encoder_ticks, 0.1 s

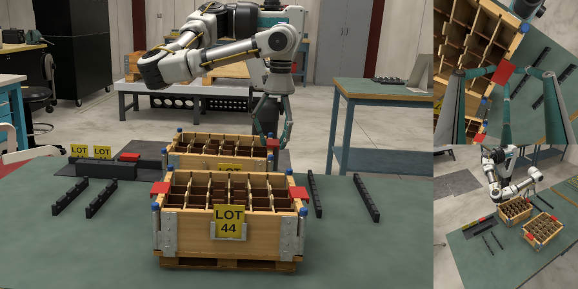R joints 68 21 -70 109 -106 107 173, 384 31 150, 0 1 -100, 1 100 1, 43, tips 0 -31 200, 20 15 199, -22 16 199. Torso joints 445. Base. Camera 1520 -5 507, -94 -11 -31, -13 99 2
2826,2288,1250,3291,840,3263,4014,43,0,-31,200,20,15,199,-22,16,199,445,0,0,2048

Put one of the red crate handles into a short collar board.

2816,2293,1245,3292,828,3255,4009,40,0,-27,199,21,13,199,-23,14,199,445,0,0,2048
